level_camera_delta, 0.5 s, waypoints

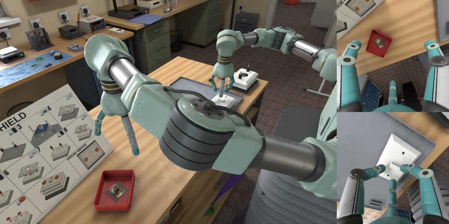R 219 581 869, 0 100 0, 76 0 -65, 39, tips 0 -28 146, 24 14 146, -24 13 147. L -145 435 459, 0 100 0, 54 0 84, 142, tips 0 82 147, 71 -41 147, -71 -41 147. Base. Camera 655, -3 62 78, 100 5 0

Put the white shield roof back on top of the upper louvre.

R499539499500500500499t500500500i499499500m500500500 B500500500
